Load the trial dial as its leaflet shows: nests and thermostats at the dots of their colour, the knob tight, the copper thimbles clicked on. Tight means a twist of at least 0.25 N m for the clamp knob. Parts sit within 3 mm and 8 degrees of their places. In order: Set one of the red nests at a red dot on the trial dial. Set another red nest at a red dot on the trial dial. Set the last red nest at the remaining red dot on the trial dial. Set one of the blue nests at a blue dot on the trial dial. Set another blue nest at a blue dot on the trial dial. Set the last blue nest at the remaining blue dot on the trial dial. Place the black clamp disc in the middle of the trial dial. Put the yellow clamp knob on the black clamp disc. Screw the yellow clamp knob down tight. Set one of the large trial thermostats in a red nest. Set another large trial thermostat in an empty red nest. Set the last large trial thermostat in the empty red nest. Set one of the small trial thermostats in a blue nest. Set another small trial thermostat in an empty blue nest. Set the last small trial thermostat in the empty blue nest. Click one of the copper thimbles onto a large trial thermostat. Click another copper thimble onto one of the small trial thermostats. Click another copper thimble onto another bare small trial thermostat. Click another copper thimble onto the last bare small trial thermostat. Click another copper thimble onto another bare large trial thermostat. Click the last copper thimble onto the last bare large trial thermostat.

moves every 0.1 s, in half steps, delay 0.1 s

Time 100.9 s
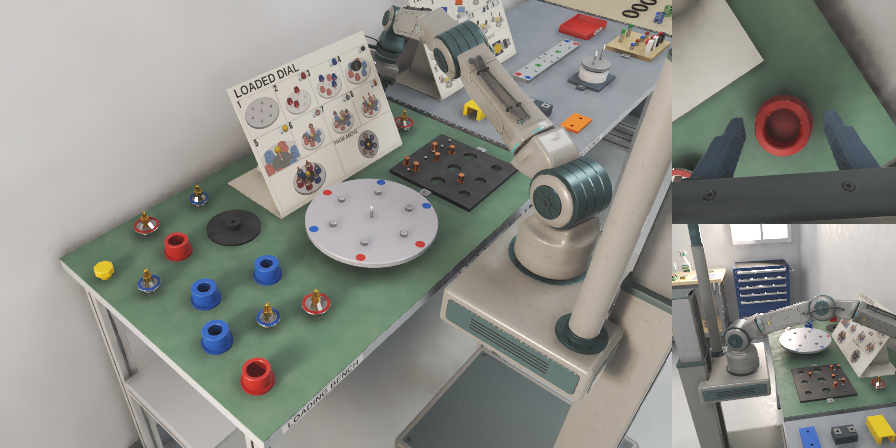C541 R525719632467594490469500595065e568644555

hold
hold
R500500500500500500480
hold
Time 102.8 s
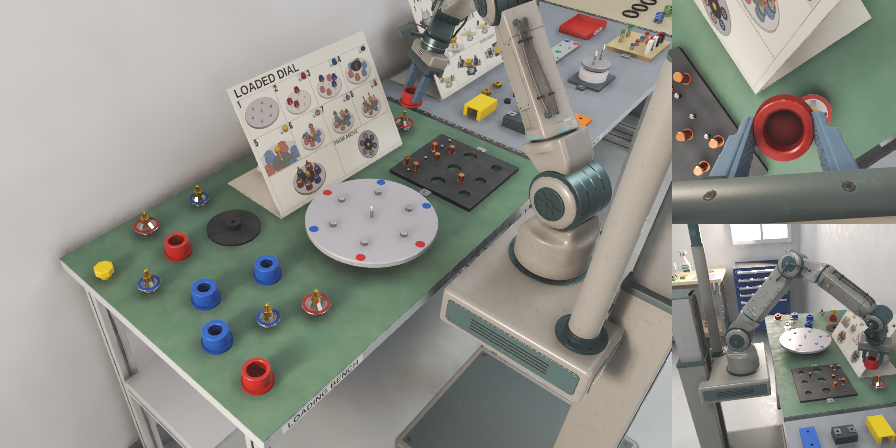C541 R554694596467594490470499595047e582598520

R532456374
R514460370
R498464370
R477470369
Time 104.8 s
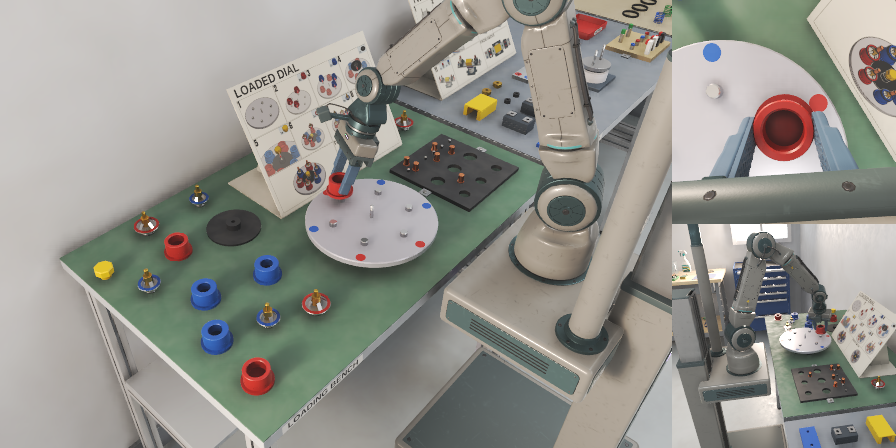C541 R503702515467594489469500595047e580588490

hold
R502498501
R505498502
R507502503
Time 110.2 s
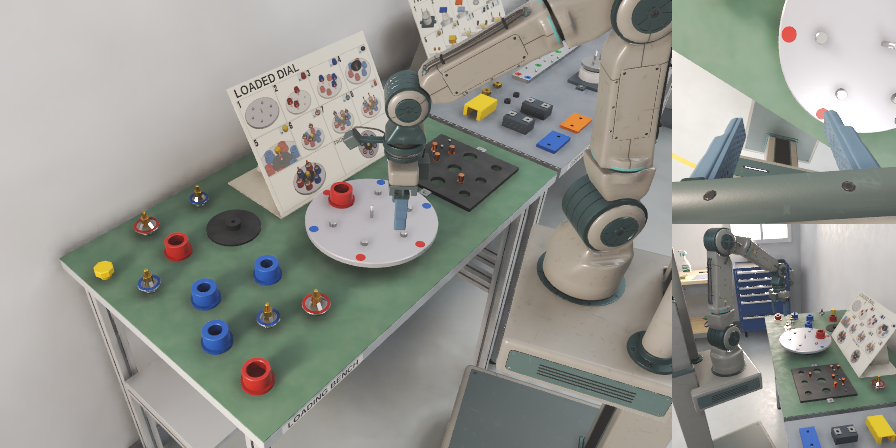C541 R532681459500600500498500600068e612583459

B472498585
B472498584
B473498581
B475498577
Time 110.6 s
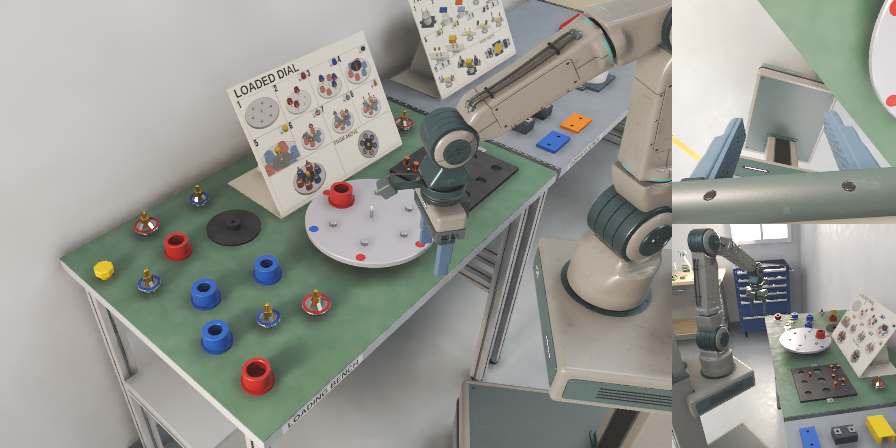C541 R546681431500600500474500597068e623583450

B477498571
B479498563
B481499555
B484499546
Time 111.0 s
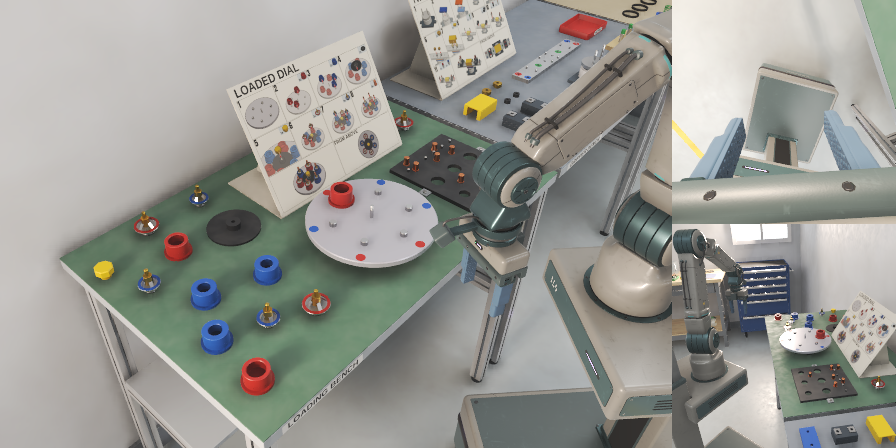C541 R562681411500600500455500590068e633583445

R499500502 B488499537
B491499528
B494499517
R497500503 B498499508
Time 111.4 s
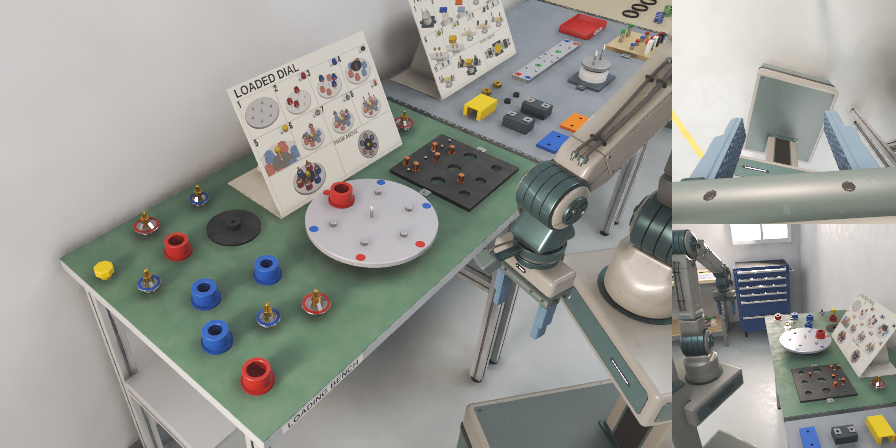C541 R571681403500600500447500585068e638583444

B505499508
R497500501 B513500518
B522500534
R502500496 B530501548
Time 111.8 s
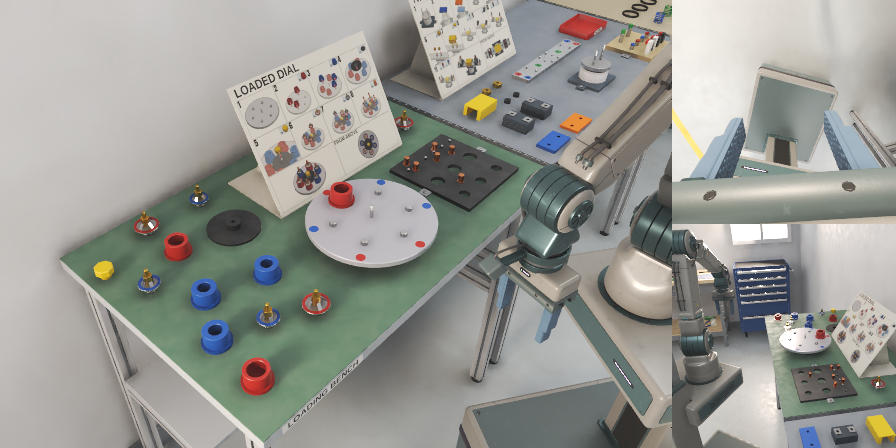C541 R570681400500600500444500583068e635583442

B537502560
B543503570
B548503576
B552504581
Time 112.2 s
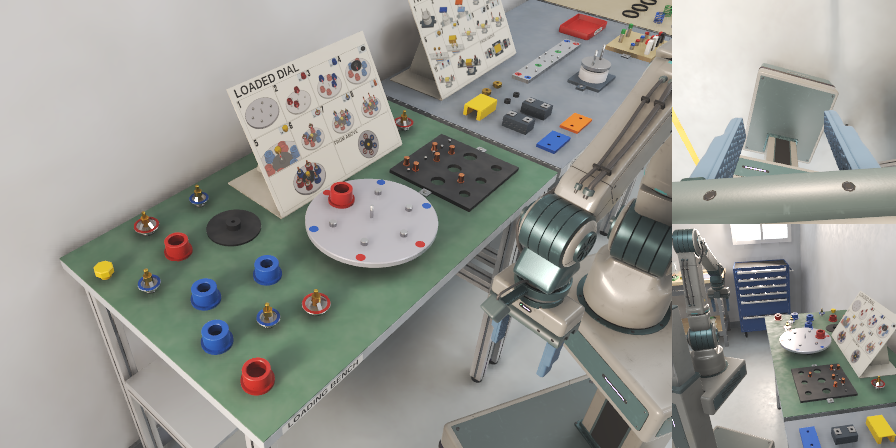C541 R566681380500600500431500573068e621583432

B554504585
R501500498 B555505587
B554505583
B552505580
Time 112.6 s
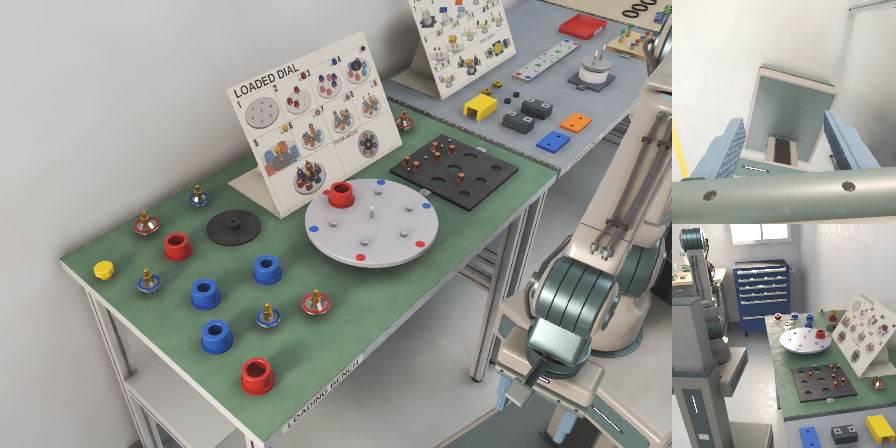C541 R565681353500600500416500555068e607583416

B548504573
B544504565
B538503554
R499500502 B530502543
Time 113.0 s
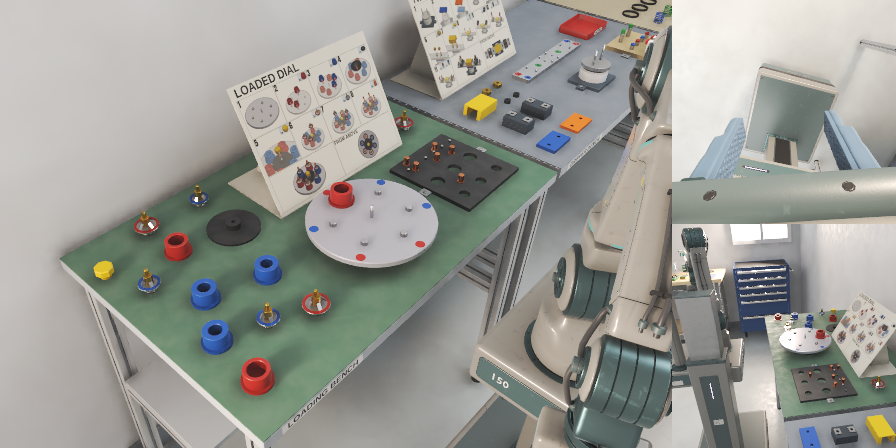C541 R570681329500600500407500536068e598583400

B522502530
B513501518
R499500502
hold
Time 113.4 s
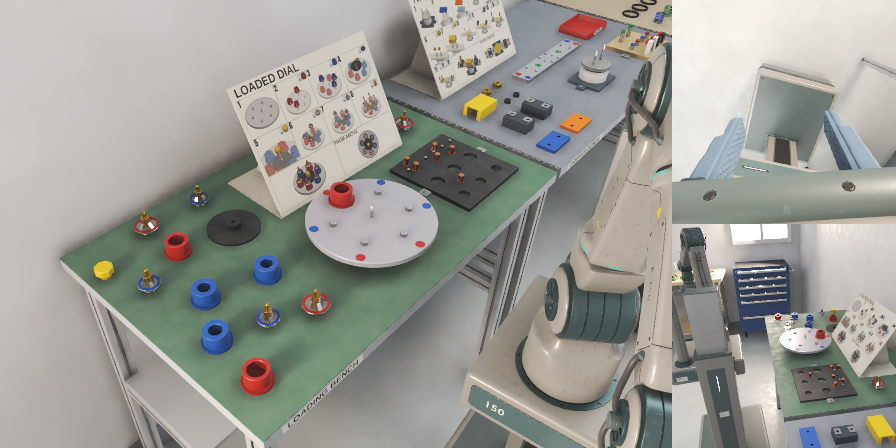C541 R572681319500600500404500529068e595583394

hold
hold
B500500500
B500500498
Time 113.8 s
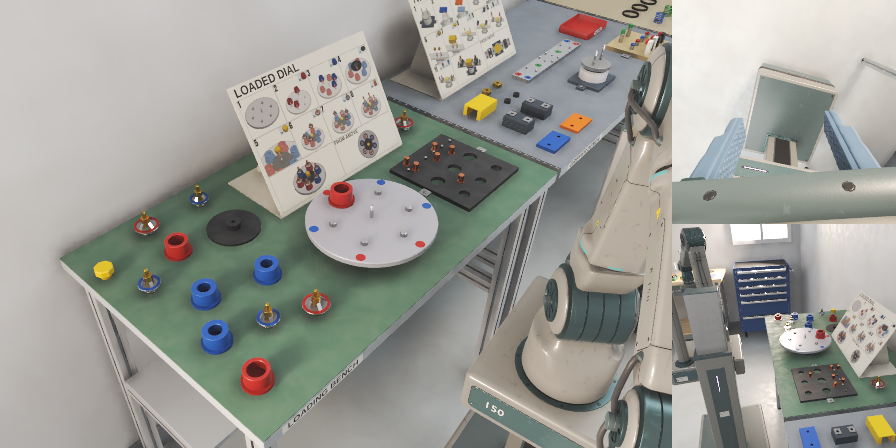C541 R572681320500600500404500529068e595583394

B501500493
B502500486
B503500478
B504500470
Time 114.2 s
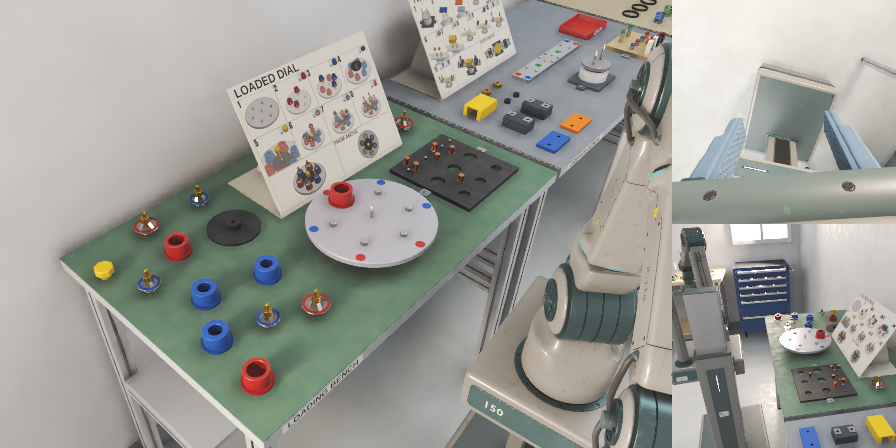C541 R569681320500600500405500532068e594583394

B505500464
R497500501 B506500457
B507500451
B508500445
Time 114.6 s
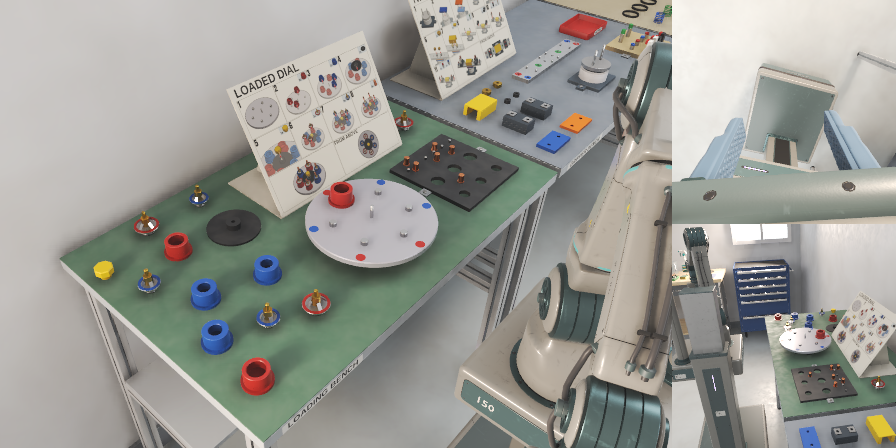C541 R557681323500600500409500541068e590583394

B509500440
B509499435
B510499429
B510499424
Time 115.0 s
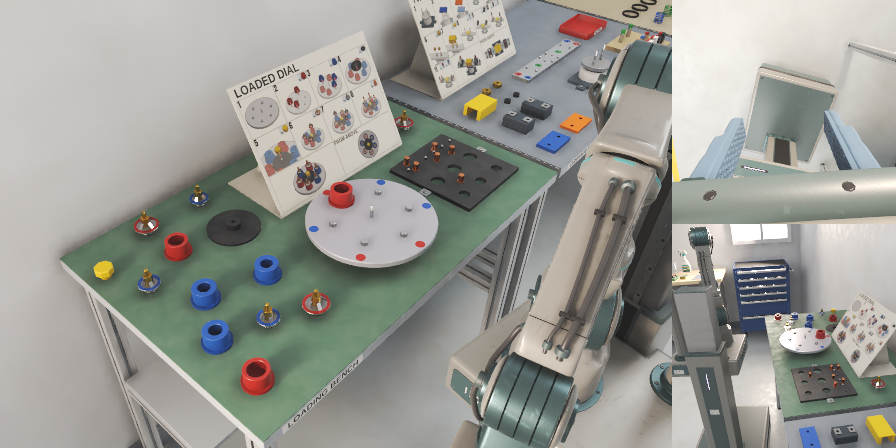C541 R540681331500600500417500556068e583583395

B511499421
B512499417
R499500502 B512499414
B512499411
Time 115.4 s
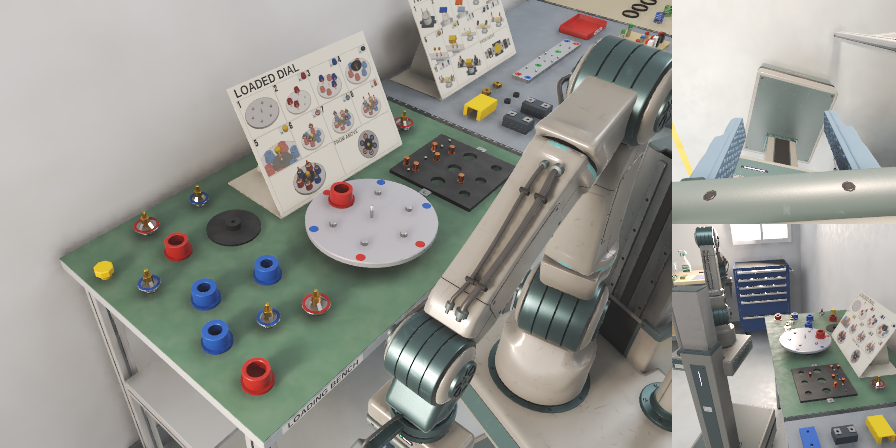C541 R519681344500600500432500573068e575583398

B512499409
B513499408
B513499407
B513499407
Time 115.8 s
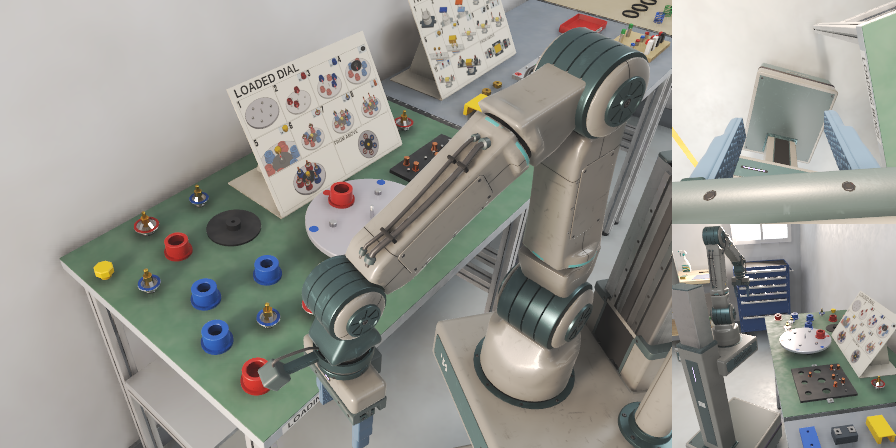C541 R499681366500600500452500588068e568583403

B513499408
B513499409
B513499410
B512499411
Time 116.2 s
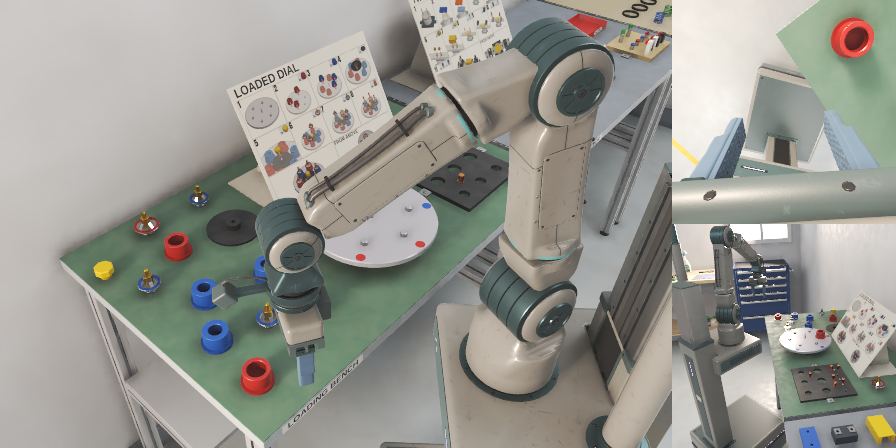C541 R486681391500600500476500597068e561583410

B512499414
B511499418
B511499422
B510499426
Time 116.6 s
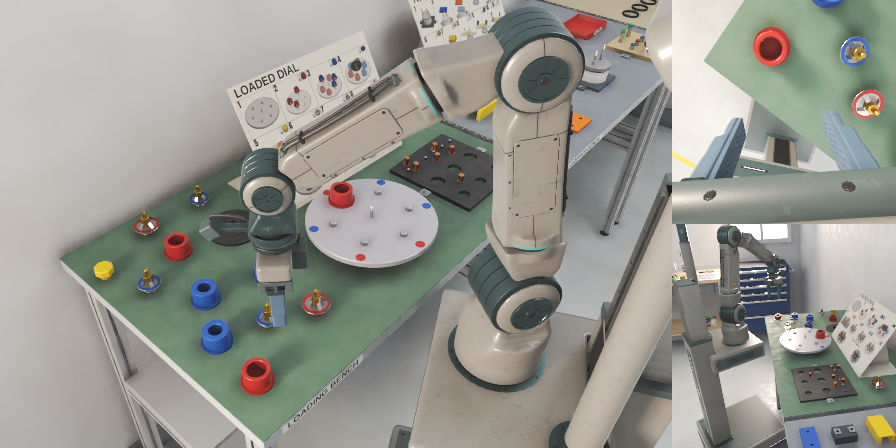C541 R479681417500600500499500600068e557583418

B510499431
B509499436
B509499442
B508499448
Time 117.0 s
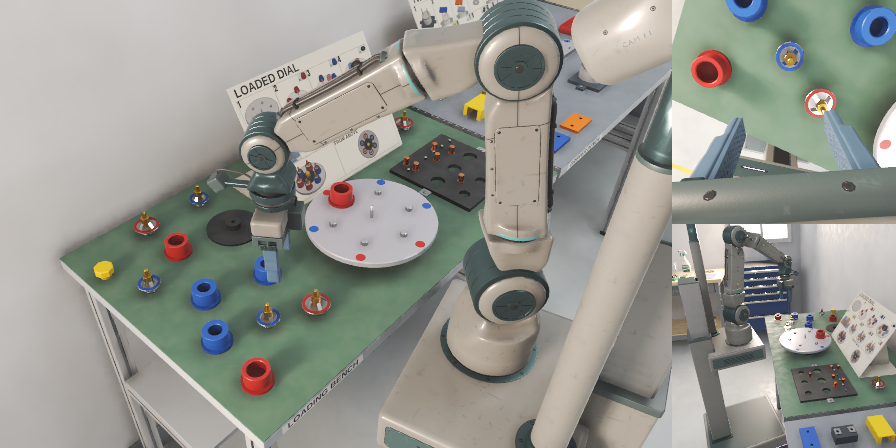C541 R479681439500600500519500598068e555583424

B507499454
B505499460
R499500497 B504500467
B504500474
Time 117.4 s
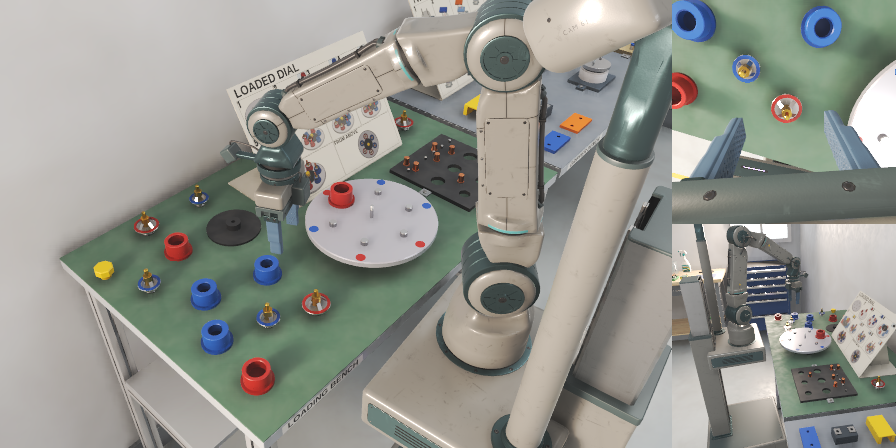C541 R480681454500600500531500595068e555583428

B503500481
B502500487
hold
R501498498
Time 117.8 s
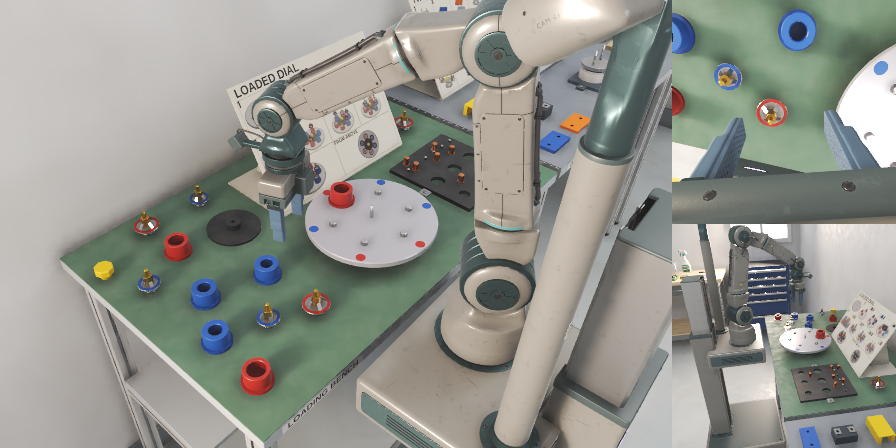C541 R481681459500600500536500593068e554583430

hold
hold
hold
R495500476
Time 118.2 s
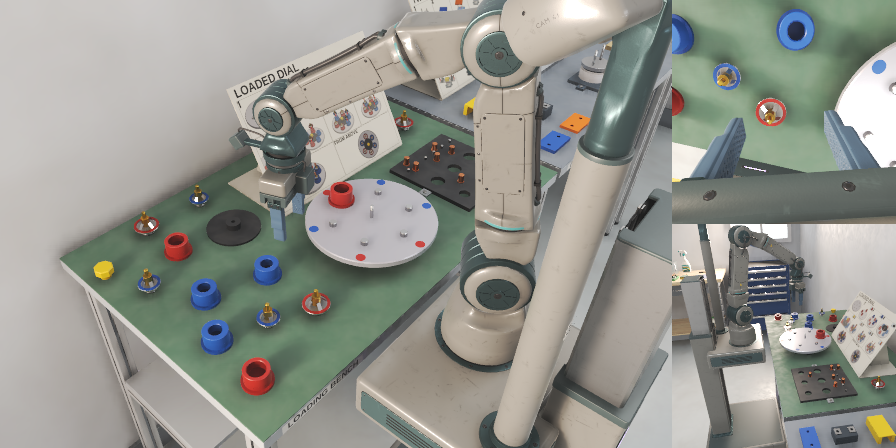C541 R481681459500600500536500593068e555583430

R488504449
R479518414
R473534394
R471546382
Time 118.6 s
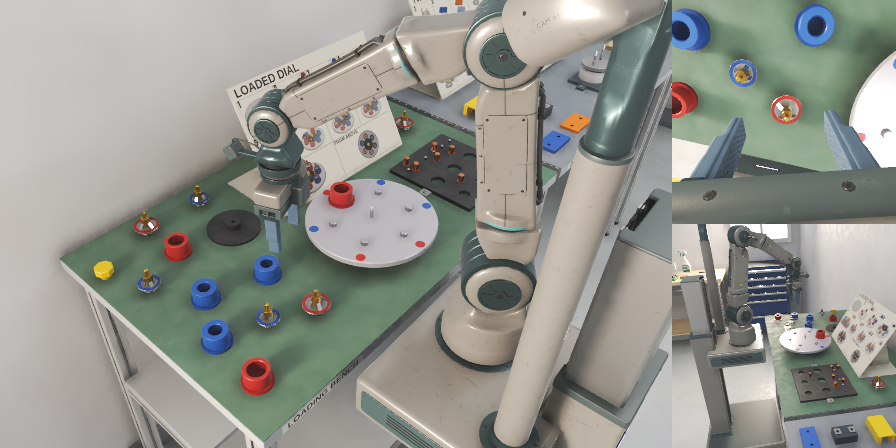C541 R478684446500600500536500593068e553583428

R473554383
R474560386
R473564389
R476564402
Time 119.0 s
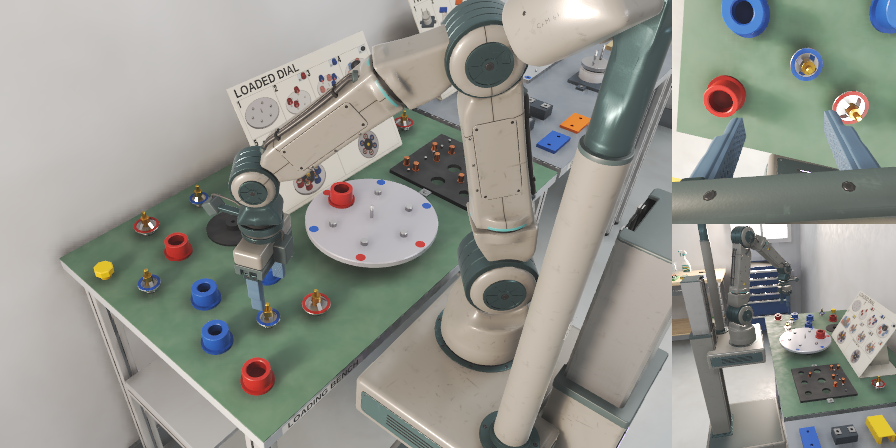C541 R472695422501600500536500593068e542586424

R480564421499500502500
R488554449
R492542473
R498522490
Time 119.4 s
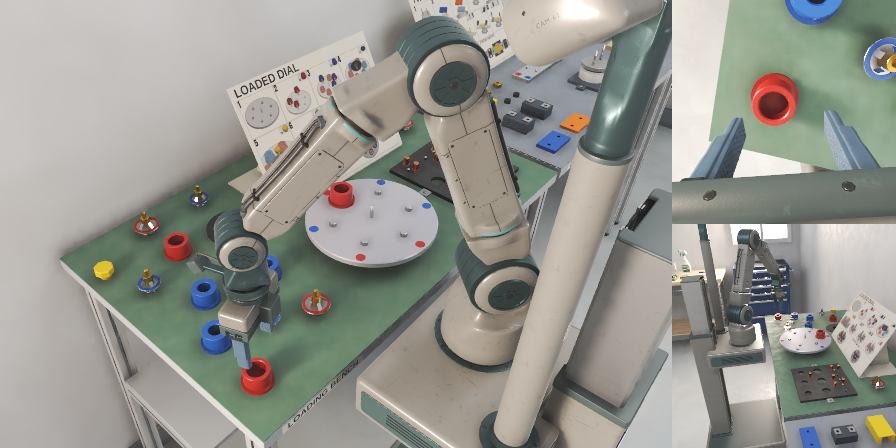C541 R468707408500600500536500593068e531589421

R499508497
hold
R500500500
R500504500
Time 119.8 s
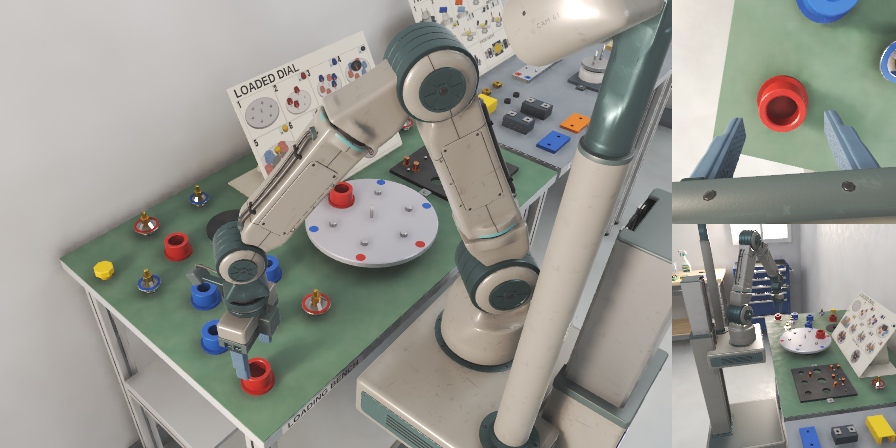C541 R468709407500600500536500593068e530590420

R501528498
R499552497
R499558497
R500546500502500501489
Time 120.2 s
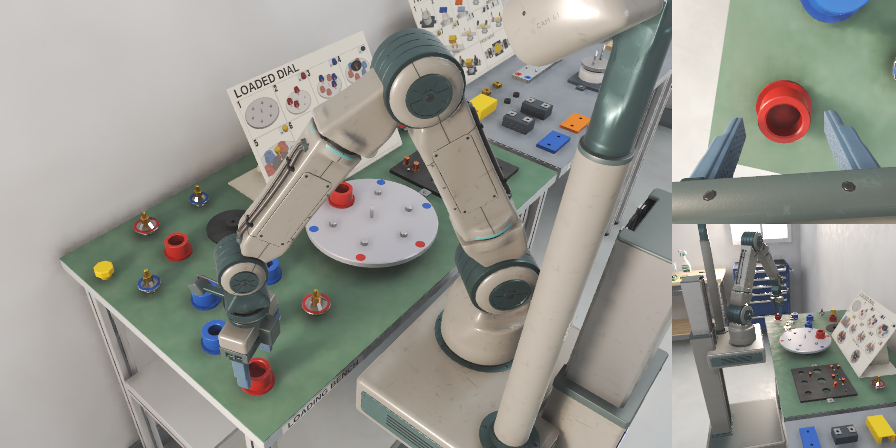C541 R468717406500600500536500593068e524592419

R502526501
R502510501
hold
R500500500500500500480
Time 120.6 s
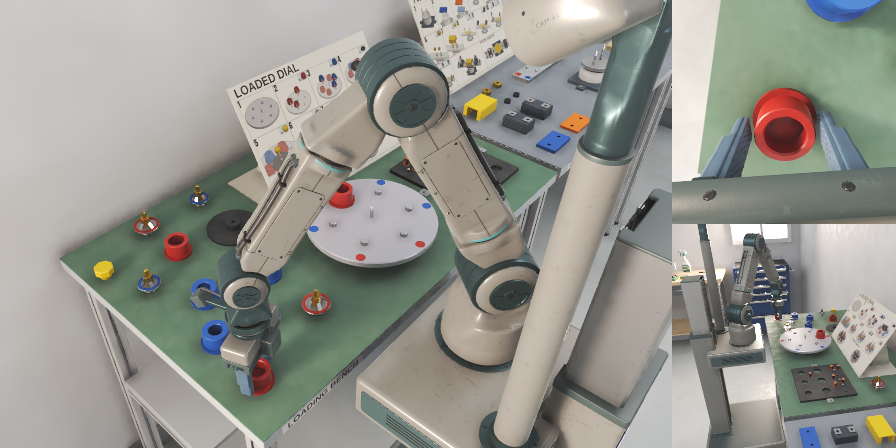C541 R468721407500600500536500593057e522594418

R500500500
hold
hold
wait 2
R506476507
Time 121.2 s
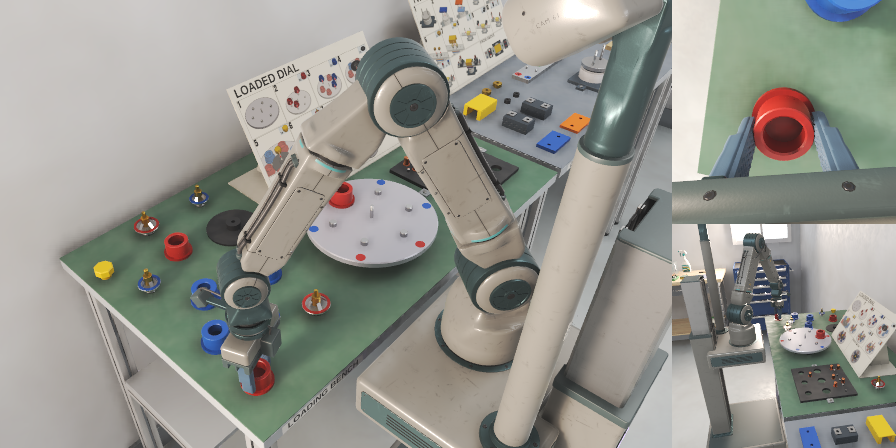C541 R468721406500600500536500593047e522594418

R514452517
R536436542
R557438569
R573446587
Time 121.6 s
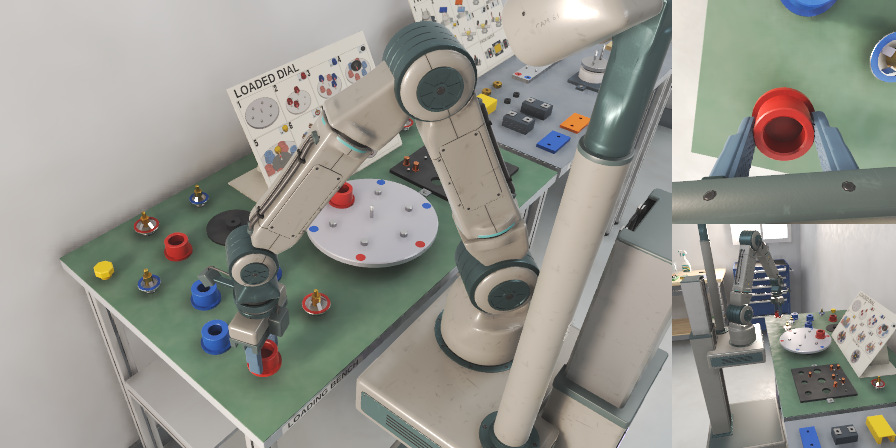C541 R475710414499600500536500593047e535588423

R580456595
R581466597
R581472597499500497500
R583476598
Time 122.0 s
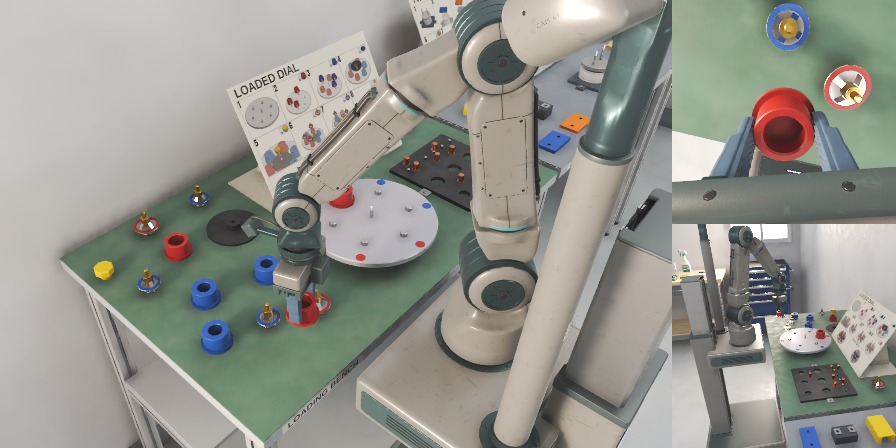C541 R491702434500600500536500593047e555583427

R583478600
R583482600
R583484600
R584488601
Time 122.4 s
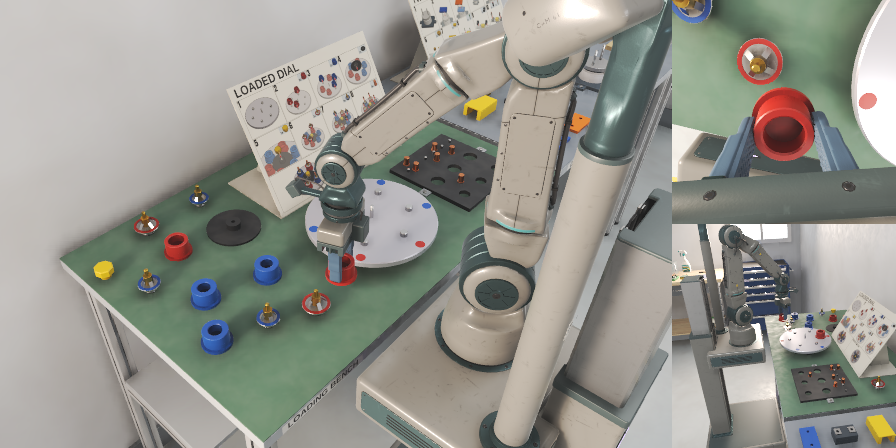C541 R508699454500600500536500593047e569582427

R584492601500500500500
R584496603
R580500601
R575506592
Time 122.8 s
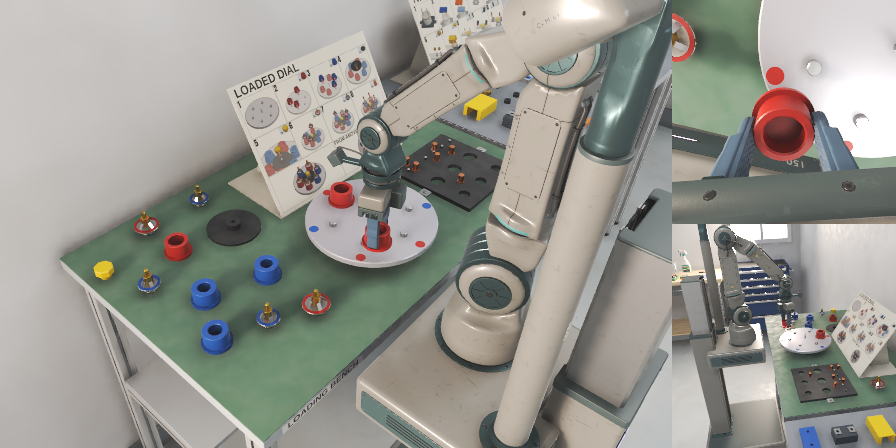C541 R526698475499600499536501593047e574582427

R565514579
R547520558
R528522536
R510514517
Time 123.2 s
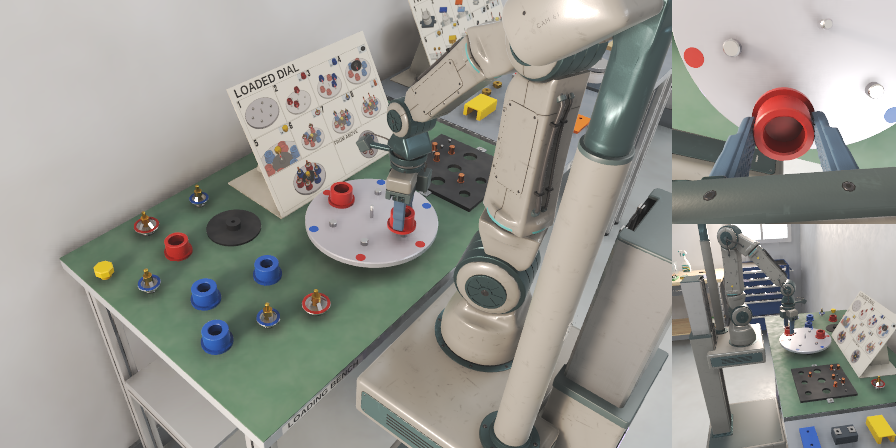C541 R536701487500600500536500593047e568582431

R504506506
hold
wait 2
R500502500
R503508499
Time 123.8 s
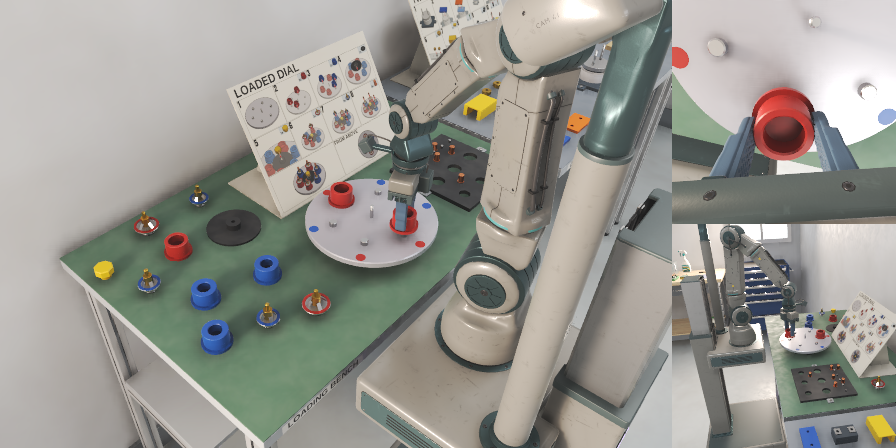C541 R537702487500600500536500593047e567582432

R503510499
R502510501
R500508500
R500510500
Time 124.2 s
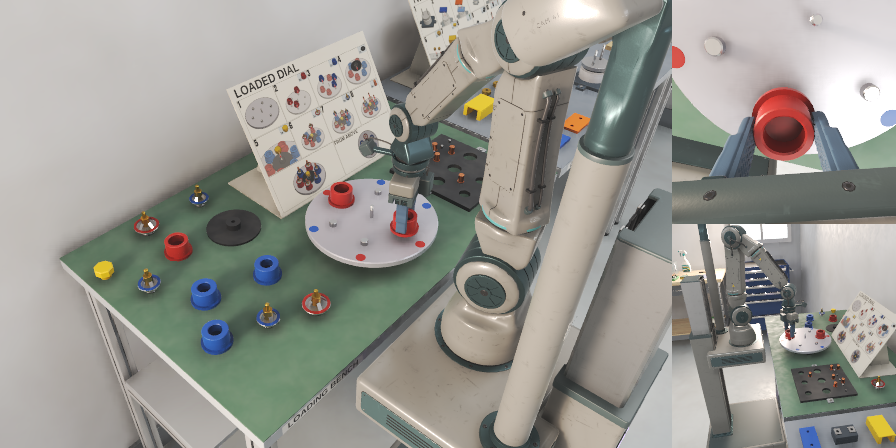C541 R537704487500600500536500593047e565582433

R500510500
R500510500
R500510500
R501510498
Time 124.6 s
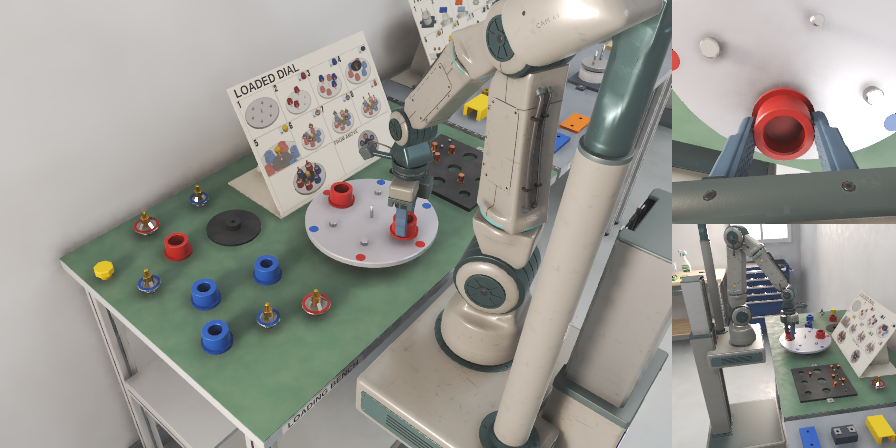C541 R537706487500600500536500593047e563583434

R500510500
R500508500
hold
R500502500
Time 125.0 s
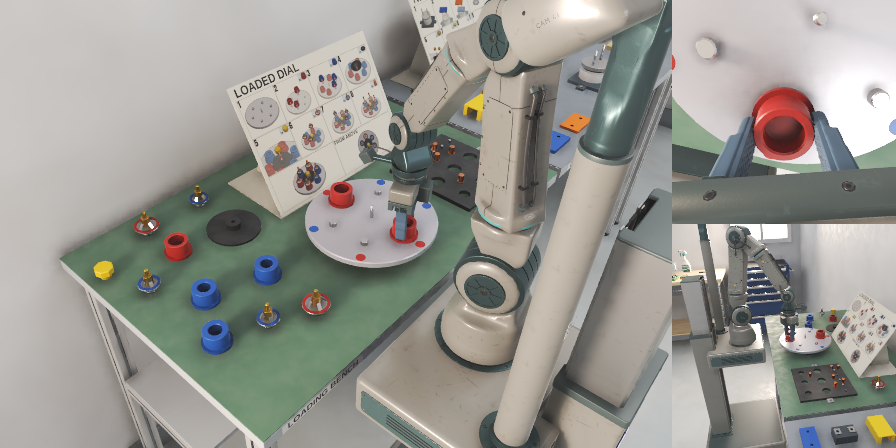C541 R537708487500600500536500593047e561583435

hold
hold
R500500500
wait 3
R500500500500500500510
hold
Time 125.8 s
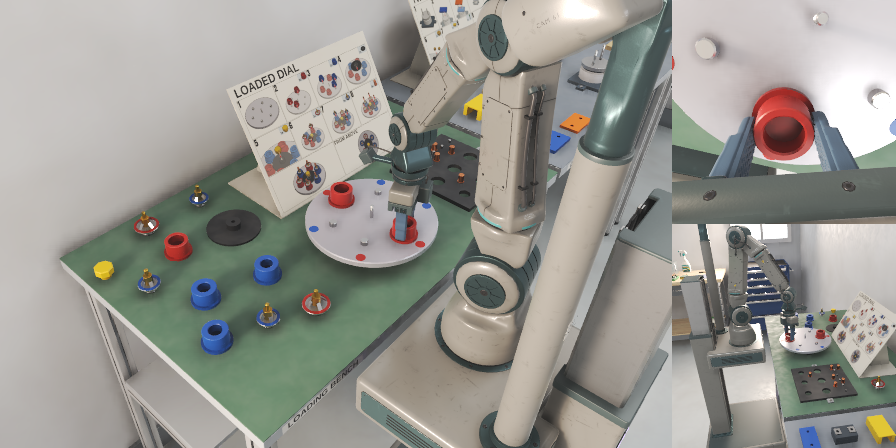C541 R537708487500600500536500593049e561583435

hold
hold
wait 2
R499478502
R493456501500500500511
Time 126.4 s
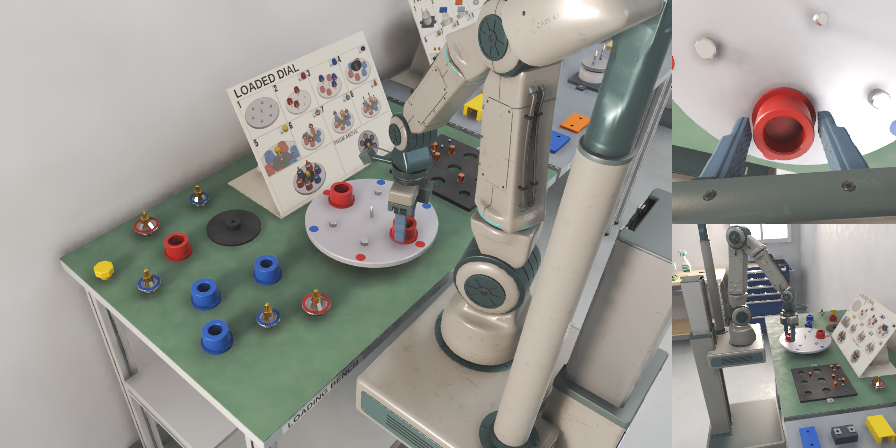C541 R537707487500600500536500593057e562583435

R465438500
R433436499
R399450501
R379470501
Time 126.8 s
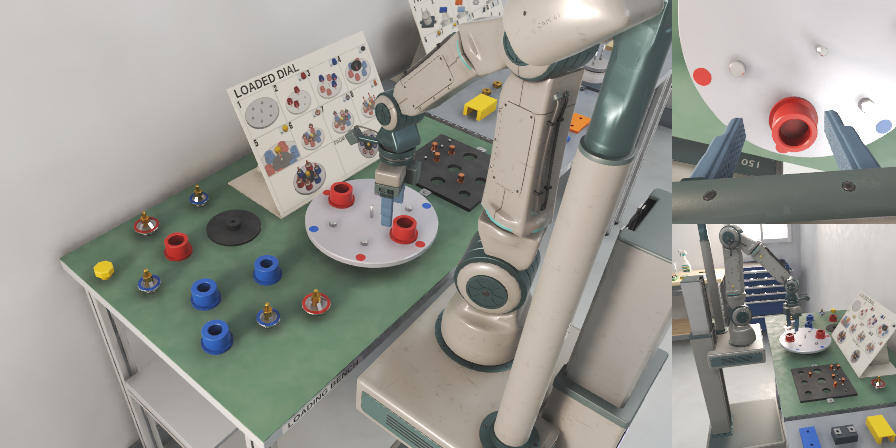C541 R525695487500600500536500593068e566582431

R368488501
R365498499
R367504500
R367508500
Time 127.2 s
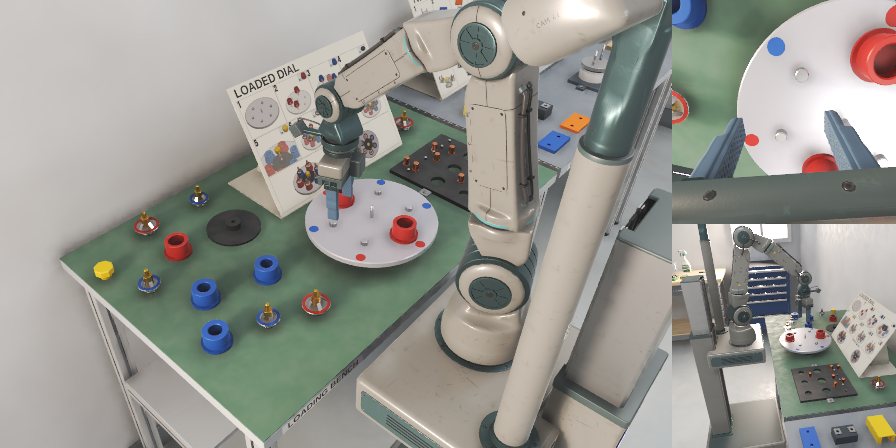C541 R498693487500600500536500593068e549584437

R367512500
R368516501
R368520501
R368522503502500501500
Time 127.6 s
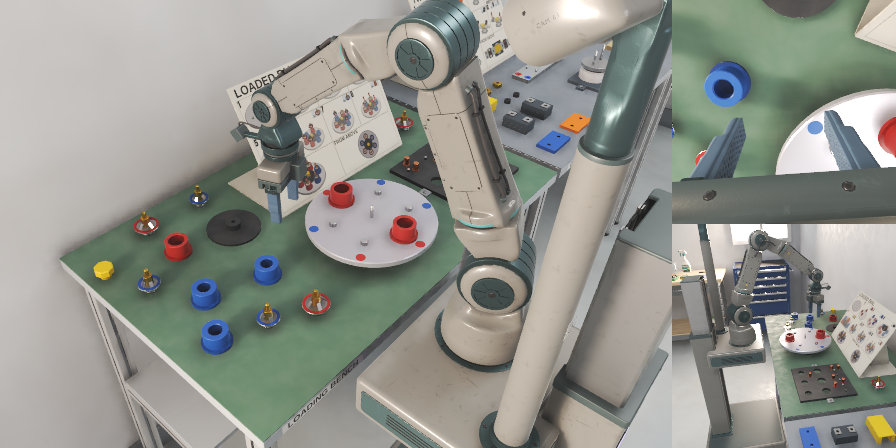C541 R471696487500600500536500593068e529591441

R367524500
R368526501
R370528502e406570511
R372530502
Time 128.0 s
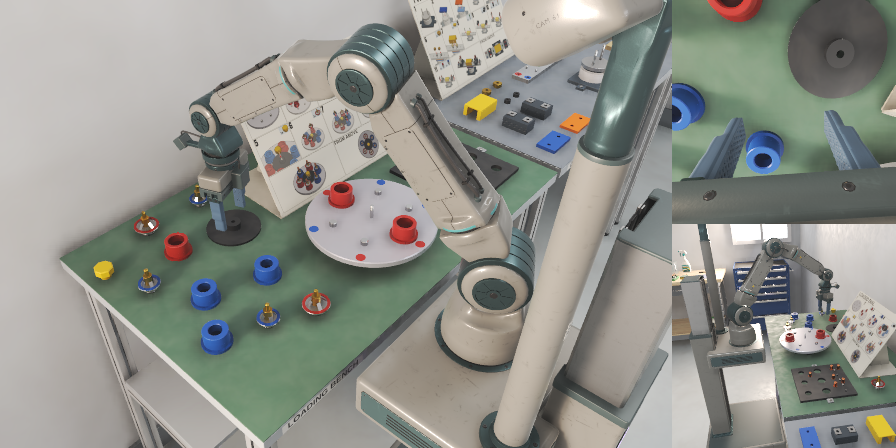C541 R444701487501600500536500593068e509604444

R383532503
R398532503
R427528502
R453522501
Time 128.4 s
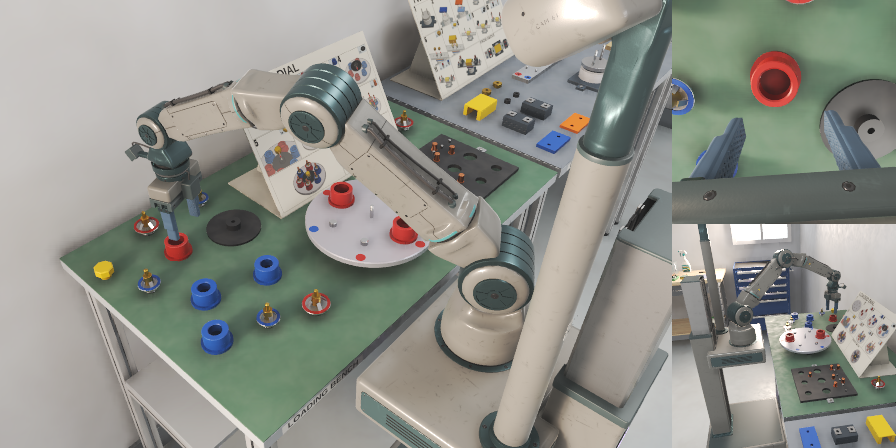C541 R423708487501600500536500593068e495619447

R479512502
hold
R499500502
hold
R499504502
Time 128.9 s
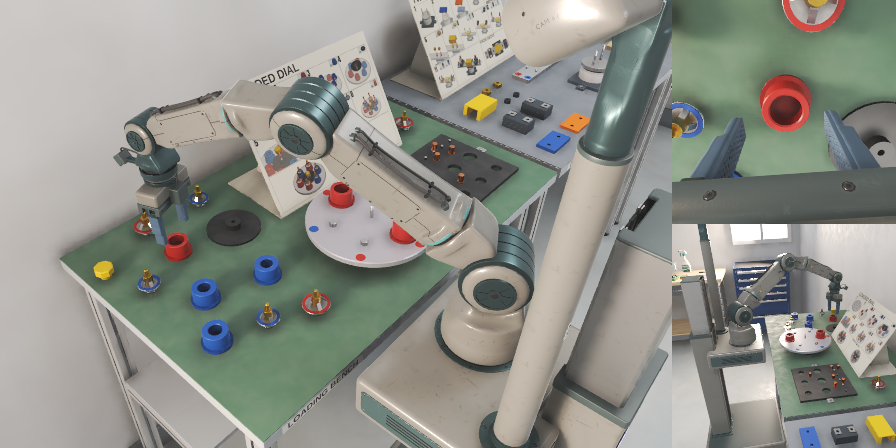C541 R420709488500600500536500593068e493622447

R501526503
R503552503
R503558503
R502546501500500500489
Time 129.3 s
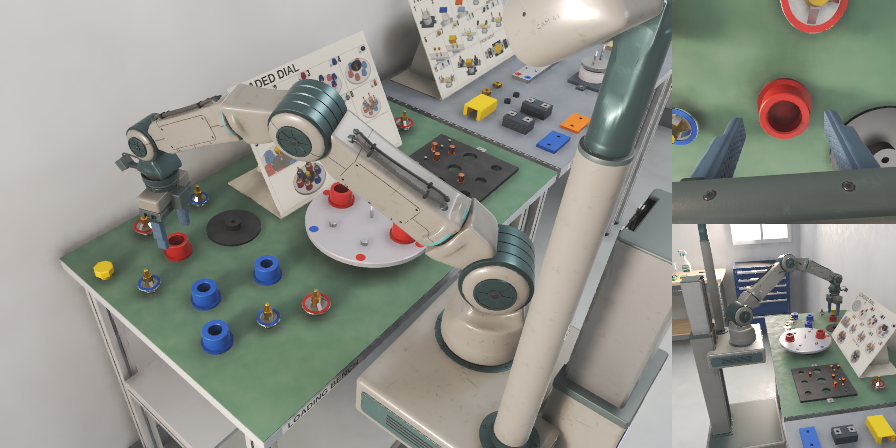C541 R420716488500600500536500593068e491625448

R500524500
hold
hold
R500500500500500500480
